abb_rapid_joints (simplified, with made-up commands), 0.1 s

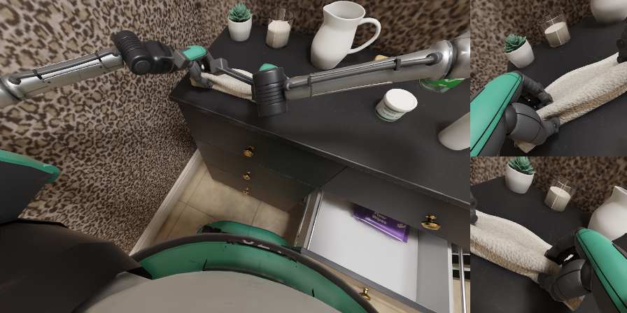R joints 106 17 -114 110 34 -73 126, 512 61 875, 26 22 -94, 96 -18 22, 8, tips 17 38 123, 21 61 124, 4 62 125, -13 60 122, -28 60 109. L joints 59 72 -65 114 58 -32 40, 542 207 874, 16 -31 -94, -94 23 -24, 13, tips 16 -36 124, 21 -62 125, 4 -65 126, -13 -66 121, -28 -60 109. Torso joints 221. Base. Head 14 55. Camera 131 17 1250, 43 14 -89, 24 -97 -4
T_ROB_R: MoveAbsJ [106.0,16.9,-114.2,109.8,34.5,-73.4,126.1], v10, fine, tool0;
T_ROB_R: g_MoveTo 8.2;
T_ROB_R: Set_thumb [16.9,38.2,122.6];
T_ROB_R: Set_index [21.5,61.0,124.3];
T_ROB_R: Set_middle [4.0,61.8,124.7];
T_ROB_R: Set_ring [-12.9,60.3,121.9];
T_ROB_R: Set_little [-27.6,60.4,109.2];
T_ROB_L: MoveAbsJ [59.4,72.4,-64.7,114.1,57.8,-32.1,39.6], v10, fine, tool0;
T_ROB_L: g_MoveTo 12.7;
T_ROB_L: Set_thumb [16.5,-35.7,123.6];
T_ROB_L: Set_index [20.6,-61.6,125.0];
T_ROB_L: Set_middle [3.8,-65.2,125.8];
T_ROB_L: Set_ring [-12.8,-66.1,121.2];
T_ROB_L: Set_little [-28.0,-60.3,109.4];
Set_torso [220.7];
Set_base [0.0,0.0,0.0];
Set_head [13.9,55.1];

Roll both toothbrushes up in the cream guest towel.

T_ROB_R: MoveAbsJ [105.8,18.2,-111.3,107.7,41.9,-70.6,122.0], v150, fine, tool0;
T_ROB_R: g_MoveTo 0.0;
T_ROB_R: Set_thumb [17.0,53.2,116.6];
T_ROB_R: Set_index [20.4,52.9,121.6];
T_ROB_R: Set_middle [4.6,57.1,123.0];
T_ROB_R: Set_ring [-12.6,57.3,120.9];
T_ROB_R: Set_little [-27.5,60.0,108.8];
T_ROB_L: MoveAbsJ [62.6,69.6,-64.7,111.4,64.7,-40.3,36.5], v150, fine, tool0;
T_ROB_L: g_MoveTo 0.4;
T_ROB_L: Set_thumb [16.5,-48.1,119.6];
T_ROB_L: Set_index [20.6,-54.1,123.0];
T_ROB_L: Set_middle [3.9,-58.9,123.9];
T_ROB_L: Set_ring [-12.7,-64.2,120.7];
T_ROB_L: Set_little [-28.0,-59.7,109.4];
Set_head [13.8,54.9];
